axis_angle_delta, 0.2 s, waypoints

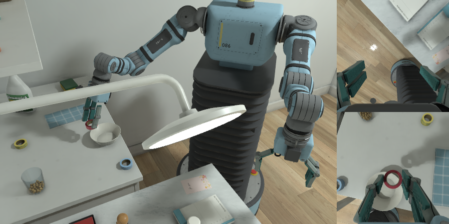R 449 -467 845, 31 -21 -93, -54 -84 1, 44. L 552 212 902, 0 0 -100, 0 -100 0, 120. Camera 1160 95 1507, -76 -27 -59, -33 94 0

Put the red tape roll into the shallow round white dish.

right position: -1.2 3.3 -0.8; rotation: 0.38 0.33 0.86 4.2; gripper: 3.4
left position: 0.0 0.0 0.0; rotation: -0.16 -0.99 -0.04 0.1
